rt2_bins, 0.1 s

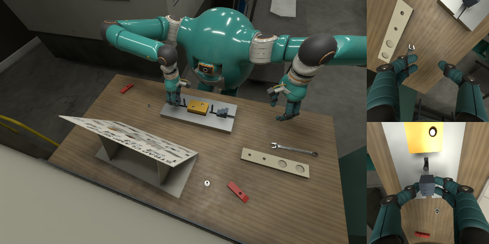R 404 -35 73, 0 0 -100, 98 18 0, 23, tips 0 -22 145, 12 19 146, -12 19 146. L 342 372 161, 0 0 -100, -74 -67 -1, 42, tips 0 30 145, 12 -29 147, -12 -29 147. Base. Camera 793 299 660, -42 -34 -84, -51 86 -9

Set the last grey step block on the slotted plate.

0 128 129 126 128 127 130 238 128 128 128 128 128 128 128 128 128 128 128 128 128 128 128 170 128 128 128 128 128 128 128 128 128 128 128 128
